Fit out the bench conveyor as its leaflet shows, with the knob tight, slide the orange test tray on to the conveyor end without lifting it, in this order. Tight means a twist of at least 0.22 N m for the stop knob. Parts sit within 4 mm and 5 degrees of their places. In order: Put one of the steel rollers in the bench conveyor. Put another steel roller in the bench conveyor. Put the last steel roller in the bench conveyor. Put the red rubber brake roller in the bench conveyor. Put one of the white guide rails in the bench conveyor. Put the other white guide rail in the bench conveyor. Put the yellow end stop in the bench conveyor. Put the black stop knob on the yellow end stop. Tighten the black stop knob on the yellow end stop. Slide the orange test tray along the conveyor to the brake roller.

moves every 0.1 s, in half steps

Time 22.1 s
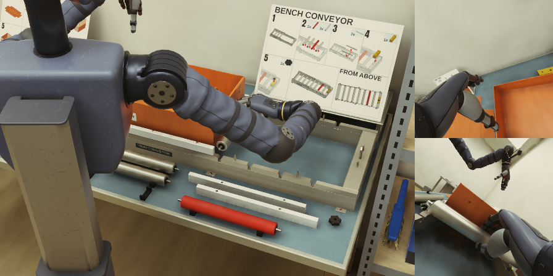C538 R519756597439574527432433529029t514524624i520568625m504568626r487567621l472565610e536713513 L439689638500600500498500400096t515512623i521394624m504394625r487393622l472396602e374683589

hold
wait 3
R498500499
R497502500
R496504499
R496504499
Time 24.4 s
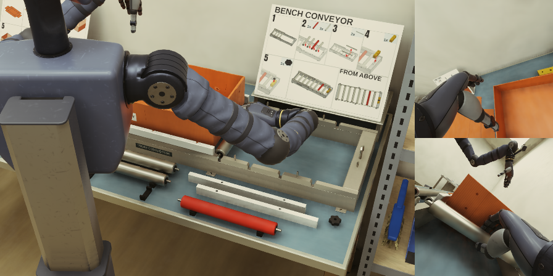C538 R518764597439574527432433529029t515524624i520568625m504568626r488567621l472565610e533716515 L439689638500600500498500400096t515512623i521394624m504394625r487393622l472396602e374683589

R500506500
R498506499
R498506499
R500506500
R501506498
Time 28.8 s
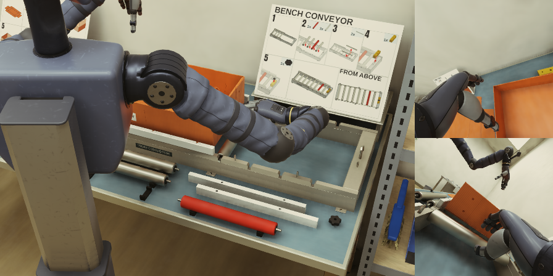C538 R525758593439574528432433529045t515517624i521577626m504577625r487577621l472579610e536713514 L439689638500600500498500400096t515512623i521394624m504394625r487393622l472396602e374683589

R525462484498500496500
R521444478496498489500r500501500
R514426475492494484500e543436457
R506414472490492477500
R494414471488490473500
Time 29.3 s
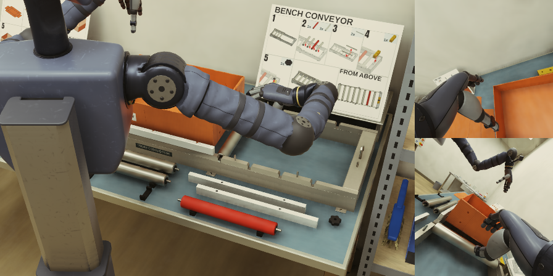C538 R530740587450584520421446530047t515516624i521578626m504578625r487578621l472580610e545699504 L439689638500600500498500400096t515512623i521394624m504394625r487393622l472396602e374683589

R479424474489484474500
R466438479492480477500
R454460485497476480500e514456501
R444478488498470486500
R440486490500468487500
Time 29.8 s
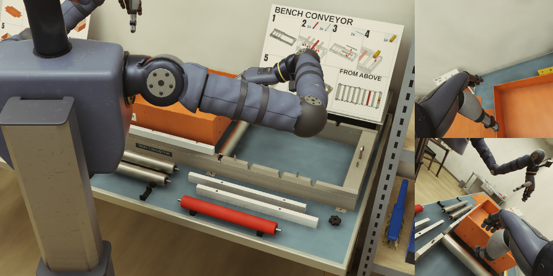C538 R519728581465593506407465512047t515516624i521578626m504578625r487578621l472580610e551684502 L439689638500600500498500400096t515512623i521394624m504394625r487393622l472396602e374683589

R438486493501468488500
R438488493502468491500
R438488493500470490500
R439486491501470488500
R439486491501470488500
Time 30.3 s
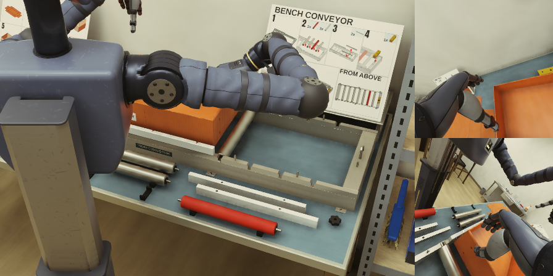C538 R502725579475597498404475484047t515516624i521578626m504578625r487578621l472580610e553677511 L439689638500600500498500400096t515512623i521394624m504394625r487393622l472396602e374683589

R436488492501470488500
R435490493501468488500
R435492493503468490500
R430498493503470490500
R428510489506470489500
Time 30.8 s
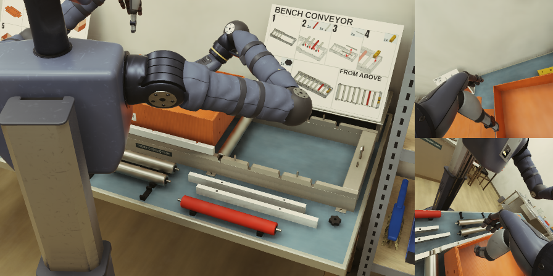C538 R484724577488599495411487456047t515516624i521578625m504578625r487578621l472580610e546693524 L439689638500600500498500400096t515512623i521394624m504394625r487393622l472396602e374683589

R425522486508470489500
R421532485510470490500
R420536487510472490500
R420538487511472488500
R418538486513470490500
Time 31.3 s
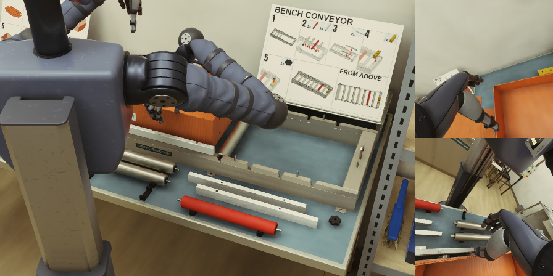C538 R463733573499600503427501432047t515516624i521578625m504578625r487578621l472580610e534706539 L439689638500600500498500400096t515512623i521394624m504394625r487393622l472396602e374683589

R419538484513470490500e452520557
R422536484510472490500
R422536484510472490500e444514558
R422540484512470491500e439510557
R426548485512472491500
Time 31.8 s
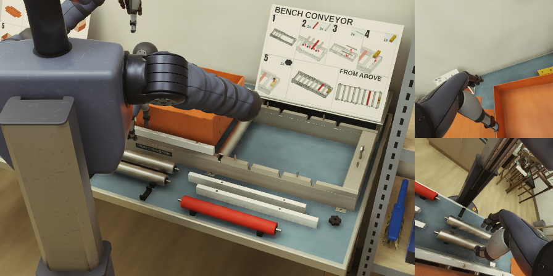C538 R442744570507599515450516415047t515516624i521578625m504578625r487578621l472580610e519711555 L439689638500600500498500400096t515512623i521394624m504394625r487393622l472396602e374683589

R433558482510478493500
R452566481508484493500
R469568482505490496500
R480560483504496501500
R488548486504498501500
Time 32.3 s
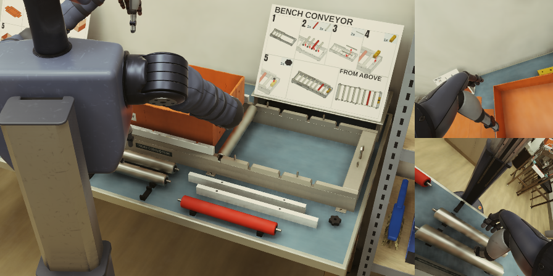C538 R432762565510597521460523411047t515516624i521578626m504578625r487578621l472580610e507719556 L439689638500600500498500400096t515512623i521394624m504394625r487393622l472396602e374683589

R492534491
R494522495500498500500
R497510498
hold
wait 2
R500500500
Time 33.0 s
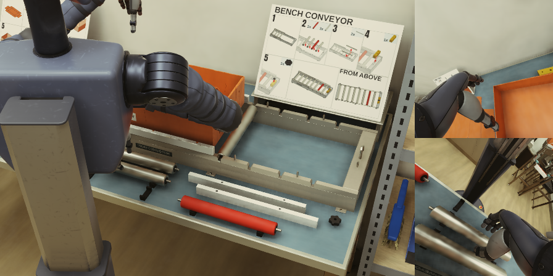C538 R431766564509597522461524411047t515516624i521578626m504578625r487578621l472580610e506721555 L439689638500600500498500400096t515512623i521394624m504394625r487393622l472396602e374683589

hold
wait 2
R502504501
R500508500
R500510500
R500512500
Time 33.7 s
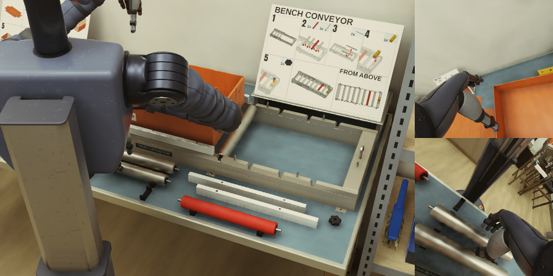C538 R431767565510597522461524411047t515516624i521578625m504578625r487578621l472580610e506721554 L439689638500600500498500400096t515512623i521394624m504394625r487393622l472396602e374683589

R501512498
R501510498
R501510498
R500512500
R500512500
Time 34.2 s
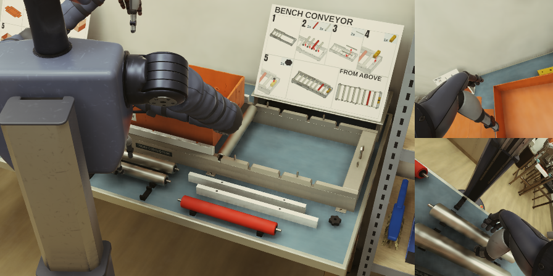C538 R431771564510597522461524411047t515516624i521578626m504578625r487578621l472580610e506722553 L439689638500600500498500400096t515512623i521394624m504394625r487393622l472396602e374683589

R498512499
R498512499
R500510500
R501510498
R501510498
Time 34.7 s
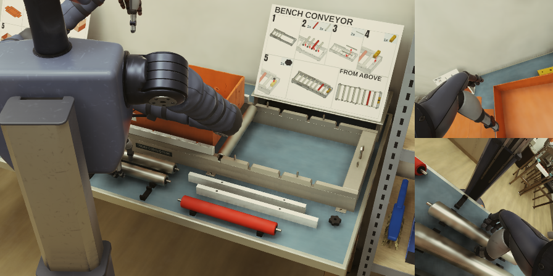C538 R431774564510597522461524411047t515516624i521578626m504578625r487578621l472580610e506722552 L439689638500600500498500400096t515512623i521394624m504394625r487393622l472396602e374683589

R500512500
R500512500
R500510500
R500506500
hold
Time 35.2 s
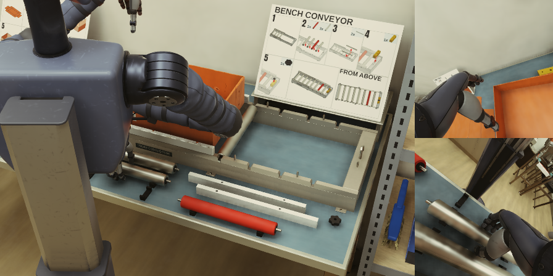C538 R431776564510597522461524411047t515516624i521578626m504578625r487578621l472580610e506723552 L439689638500600500498500400096t515512623i521394624m504394625r487393622l472396602e374683589

R498502499
hold
hold
Rt500505500i500495500m500496500r500495500l501497500
hold
Rt500505500i500495500m500496500r500495500l500497500
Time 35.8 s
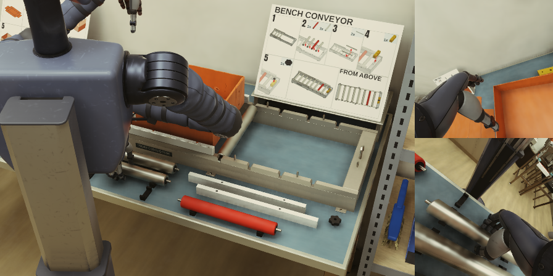C538 R431777564509597522461524411040t515519624i521574626m504575625r487575621l473577610e506723552 L439689638500600500498500400096t515512623i521394624m504394625r487393622l472396602e374683589

Rt500504500i500495500m500496500r500495500l500497500
Rt500504500i500495500m500496500r500495500l500497500
Rt500504500i500494500m500496500r500495500l500497500
Rt500499500i500499500m500496501r500500501l500496500
Rm500496501r500501500
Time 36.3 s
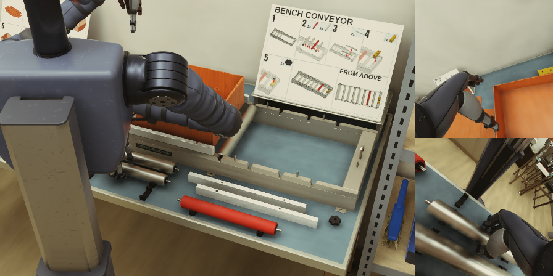C538 R431777564509597522461524411033t515521625i521569626m504570625r487570622l472573610e506723552 L439689638500600500498500400096t515512623i521394624m504394625r487393622l472396602e374683589

Rt500506499i500496499m500499500r500499500l500493500
Rt502525493i500486496m500496497r500496499l500494500
Rt504540485i499478493m501491496r500494498
Rt505545479i499474490m501488495r501493498
R501498498t505544480l501496499
R501496498
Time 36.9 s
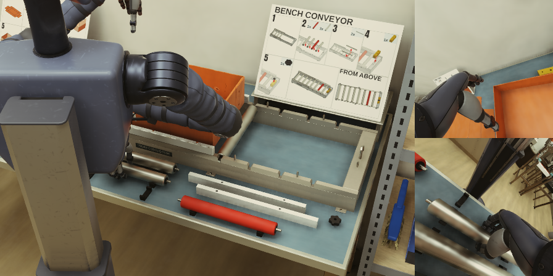C538 R431777564509597522461524411029t515524624i520568625m504569625r488569621l472566610e506723552 L439689638500600500498500400096t515512623i521394624m504394625r487393622l472396602e374683589

R500490497
R498480499m500488496
R500468500499502502500
R502458501497500500500
R502446501496500502500
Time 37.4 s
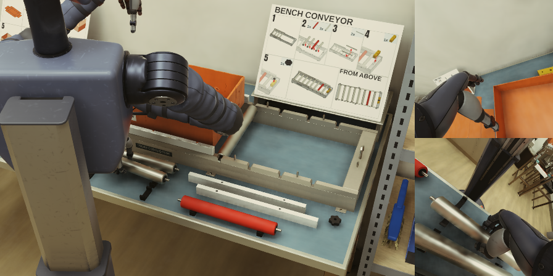C538 R431771564509597521461523411028t517525624i520568625m504568625r488568621l473564609e507721553 L439689638500600500498500400096t515512623i521394624m504394625r487393622l472396602e374683589

R502434501495500504500
R506426502493502502500
R519422502492506504500
R540428503490512507500
R560438503487516508500t501543479i500473490m501488495l500499500
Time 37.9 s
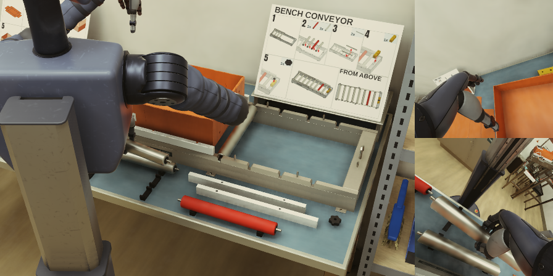C538 R436752565505599514456515411028t517525624i520568625m504568625r488567621l473564609e513716556 L439689638500600500498500400096t515512623i521394624m504394625r487393622l472396602e374683589

R573446503486518509500
R575450504486520509500
R575454504486522509500
R575454504486522509500
R575452504486520509500
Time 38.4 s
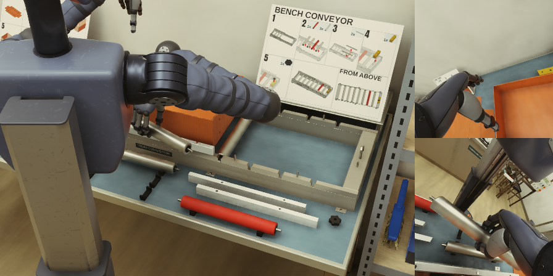C538 R456738565497600500439498421028t517525624i521568625m504568625r488568621l473564609e532705544 L439689638500600500498500400096t515512623i521394624m504394625r487393622l472396602e374683589

R575452504486522509500
R578454503487522510500
R578460506488524509500
R576468509492528504500t500543480
R569480512494530501500
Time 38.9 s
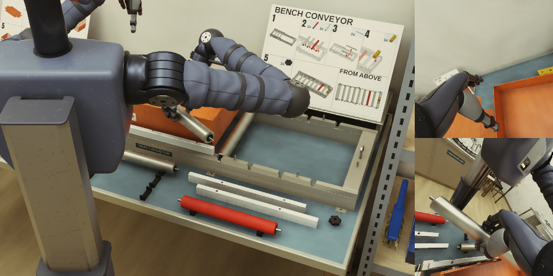C538 R477727567488599491423485438028t517525624i521568625m504568625r488568621l473564609e547689528 L439689638500600500498500400096t515512623i521394624m504394625r487393622l472396602e374683589

R562490514498532499500
R558496516500532497500
R557498518500532497500
R558498519501532496500
R560498517501534496500
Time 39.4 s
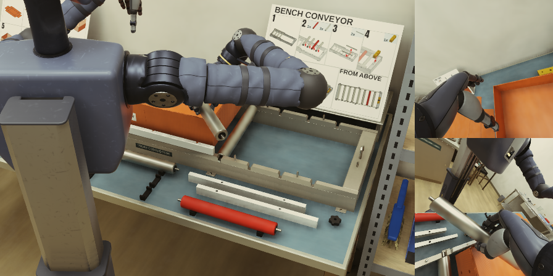C538 R494726571487599494408485464028t516525624i521568625m504568625r488568621l473564609e553673516 L439689638500600500498500400096t515512623i521394624m504394625r487393622l472396602e374683589

R557496518502534497500
R557496518502532497500
R557496518500532497500
R555498517500532497500
R555498517501532496500
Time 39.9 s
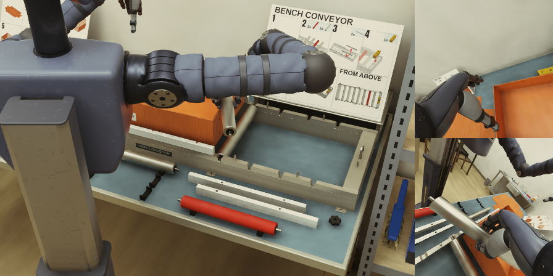C538 R509726577488599498401488494028t516525624i521568625m504568625r488568621l473564609e554658509 L439689638500600500498500400096t515512623i521394624m504394625r487393622l472396602e374683589

R558498516501534496500
R558498516501534498500
R557496518501532498500
R556500519501532496500
R558512519500530493500
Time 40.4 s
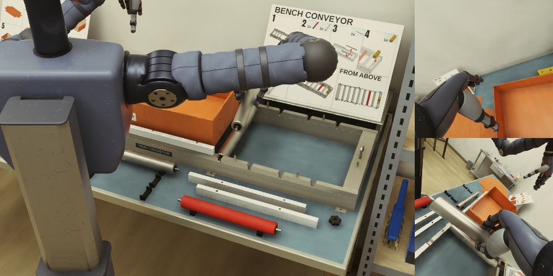C538 R525726582491600502404490526028t516525624i521568625m504568625r488568621l473564609e553650506 L439689638500600500498500400096t515512623i521394624m504394625r487393622l472396602e374683589

R557530521499526492500
R547552521497518490500t499543480
R537568520497508490500
R526572515497504490500
R516570509
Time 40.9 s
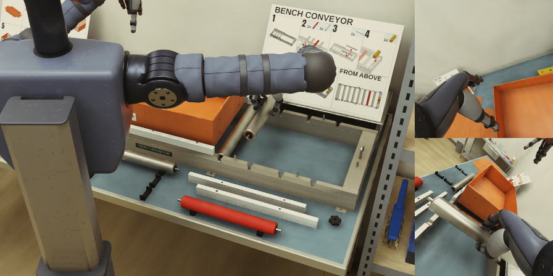C538 R538741587499600501408499540028t515525624i521568625m504568625r488568621l472564609e554660510 L439689638500600500498500400096t515512623i521394624m504394625r487393622l472396602e374683589

R505562504
R500552500500500497500
R498540499
R498530499
R498520499
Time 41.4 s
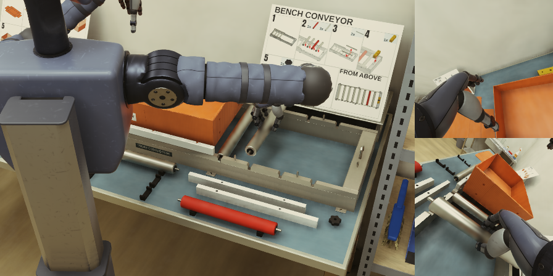C538 R539756588500600500408500540028t515525624i521568625m504568625r488568621l472564609e553671513 L439689638500600500498500400096t515512623i521394624m504394625r487393622l472396602e374683589

R498510499
hold
hold
hold
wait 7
R498498499
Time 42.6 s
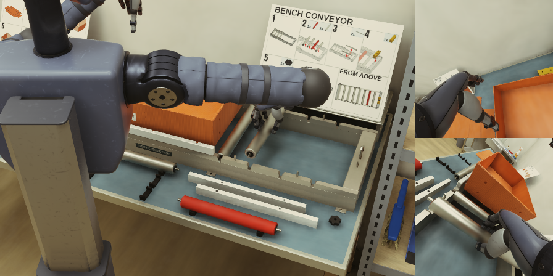C538 R539757587501600500408500540028t515525624i521568625m504568625r488568621l472564609e553672513 L439689638500600500498500400096t515512623i521394624m504394625r487393622l472396602e374683589

R498500499503498500500
R498504499
R499506502504498498500
R499506502504496498500
R497504500
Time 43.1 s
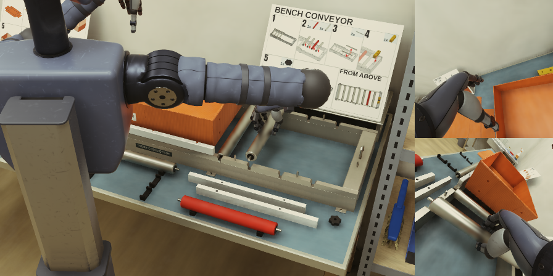C538 R539759588501600503408500538028t515525624i521568625m504568625r488568621l472564609e553672513 L439689638500600500498500400096t515512623i521394624m504394625r487393622l472396602e374683589

R498506499503498500500
R498506499
R498506499
R500506500
R500506500
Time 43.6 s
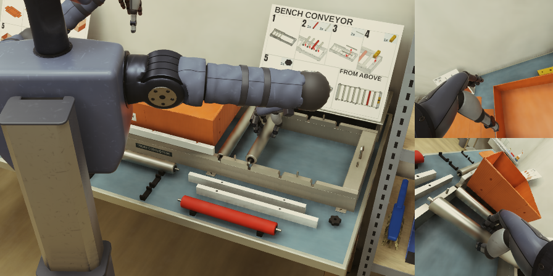C538 R539762588501600504407500537028t515525624i521568625m504568625r488568621l472564609e553674513 L439689638500600500498500400096t515512623i521394624m504394625r487393622l472396602e374683589

R500506500
R498508499
R498508499
R498506499
R499506502
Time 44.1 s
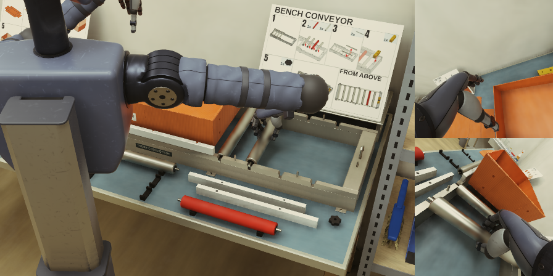C538 R539765588501600504407500537028t515525624i521568625m504568625r488568621l472564609e553676514 L439689638500600500498500400096t515512623i521394624m504394625r487393622l472396602e374683589

R497506500t502543480
R498506499
R498508499
R498508499
R498506499
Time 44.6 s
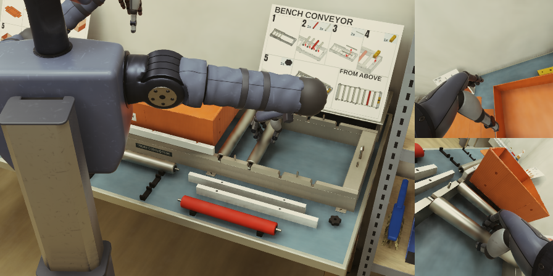C538 R539767588501600504407500537028t515525624i521568625m504568625r488568621l472564609e552678514 L439689638500600500498500400096t515512623i521394624m504394625r487393622l472396602e374683589

R500506500
R500504500
hold
R498498499
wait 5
R500500500t500525492i500485496m500493497r500497499l501499500
Rt500502500i500499500m500499500r500499500l500499500
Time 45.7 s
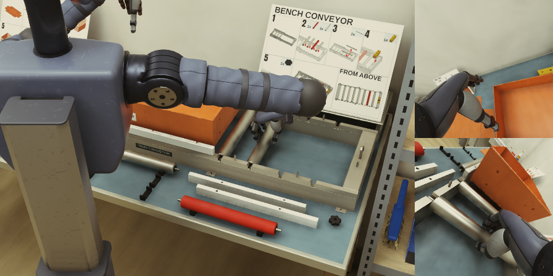C538 R539768588501600504407500537029t515524624i521568625m504568625r488569621l473565609e552679514 L439689638500600500498500400096t515512623i521394624m504394625r487393622l472396602e374683589

Rt500499500i500501500m500501500r500501500l500501500
R500500500t500498500i500503500m500503500r500503500l500503500
Rt500498499i500503500m500504500r500504500l500504500
Rt500493499i500507500m500507500r500507500l500511500
Rt500491500i500508500m500508500r500508500l500513500
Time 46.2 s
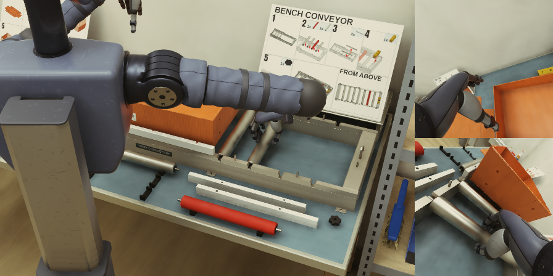C538 R539769588501600504407500537038t515520624i521573626m504573625r488573622l472570609e552679514 L439689638500600500498500400096t515512623i521394624m504394625r487393622l472396602e374683589

Rt500495500i500505499m500505500r500505500l500511500
hold
hold
Rt500501500
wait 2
R498490499
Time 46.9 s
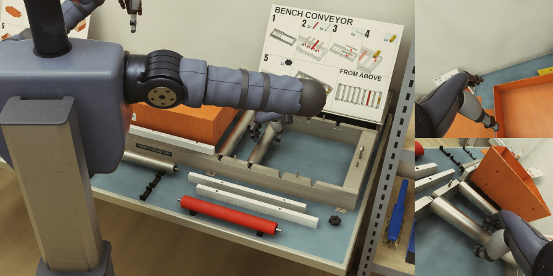C538 R539768588501600504407500537048t515515624i521578625m504578625r488578622l473581609e552679514 L439689638500600500498500400096t515512623i521394624m504394625r487393622l472396602e374683589

R498478499497502500500
R498464499
R498452499497502500500
R497436498496502502500
R492422497
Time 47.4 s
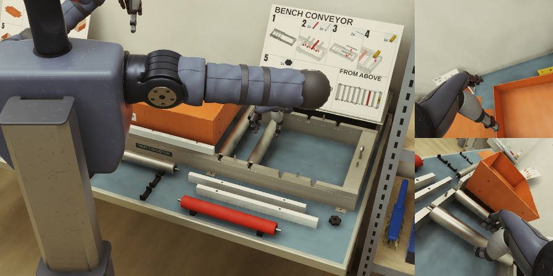C538 R538757587501600501408500539048t515515624i521578625m504578625r488578622l473581609e553671513 L439689638500600500498500400096t515512623i521394624m504394625r487393622l472396602e374683589

R482416491499496504500
R471416486500492507500
R463420482500488507500
R456424482500486507500
R448434483501480508500
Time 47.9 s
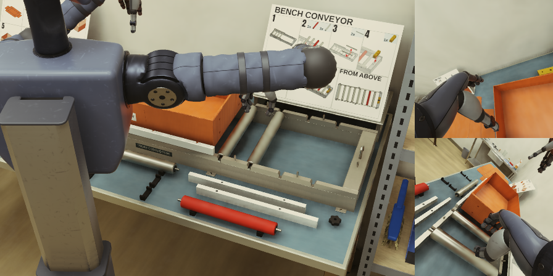C538 R530735584496600501405496531048t515515624i521578625m504578625r488578622l473581609e554654508 L439689638500600500498500400096t515512623i521394624m504394625r487393622l472396602e374683589

R440446483501474508500
R438466486501472506500
R439482491499470504500
R438490493499468504500
R439492494499468504500
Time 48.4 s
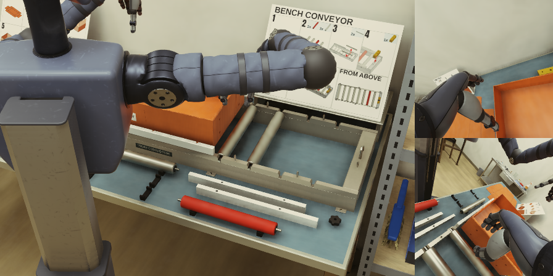C538 R513726580491600500401491504048t515515624i521578625m504578625r488578622l473581609e554657509 L439689638500600500498500400096t515512623i521394624m504394625r487393622l472396602e374683589

R440490493499468504500
R439490491500468503500
R436490492500468503500
R438490493498468503500
R438492493498468503500
